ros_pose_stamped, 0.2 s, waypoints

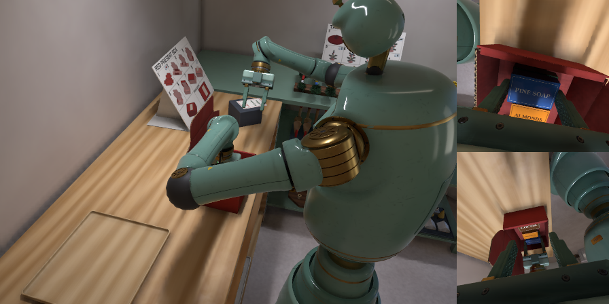R 478 -183 1001, -18 54 -82, -94 -33 -1, 55. L 414 104 854, -1 0 -100, 95 30 -1, 74. Base. Camera -74 860 1597, 43 -70 -56, -83 -55 5
right_pose: {position: {x: 0.4780, y: -0.1831, z: 1.0010}, orientation: {x: -0.777, y: 0.552, z: 0.243, w: 0.177}}
right_gripper: {position: 0.0553}
left_pose: {position: {x: 0.4139, y: 0.1041, z: 0.8537}, orientation: {x: -0.591, y: -0.807, z: 0.004, w: 0.002}}
left_gripper: {position: 0.0744}
base: {forward: 0.0000, left: 0.0000, turn_left: 0.000}

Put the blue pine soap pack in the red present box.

right_pose: {position: {x: 0.4780, y: -0.1834, z: 1.0011}, orientation: {x: -0.779, y: 0.552, z: 0.241, w: 0.177}}
left_pose: {position: {x: 0.4135, y: 0.1043, z: 0.8549}, orientation: {x: -0.591, y: -0.807, z: 0.004, w: 0.002}}
left_gripper: {position: 0.0844}
base: {forward: 0.0000, left: 0.0001, turn_left: -0.001}
